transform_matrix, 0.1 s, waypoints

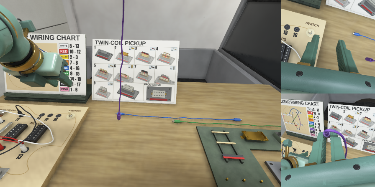R 517 -40 494, 89 15 -44, 17 -99 0, 10. L 595 122 216, 59 -17 -79, -27 -96 0, 32. Base. Head -14 34. Camera 193 -21 417, 80 -20 -56, -24 -97 0
right matrix: 0.433 0.166 0.886 0.517 0.073 -0.986 0.149 -0.040 0.898 0.000 -0.439 0.494; gripper: 0.010
left matrix: 0.762 -0.271 0.588 0.595 -0.214 -0.963 -0.166 0.122 0.611 0.000 -0.791 0.216; gripper: 0.032
base: 0.000 0.000 0.000
head: -0.243 0.593

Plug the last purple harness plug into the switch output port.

right matrix: 0.433 0.166 0.886 0.517 0.073 -0.986 0.149 -0.041 0.898 0.001 -0.439 0.493; gripper: 0.000
head: -0.242 0.593
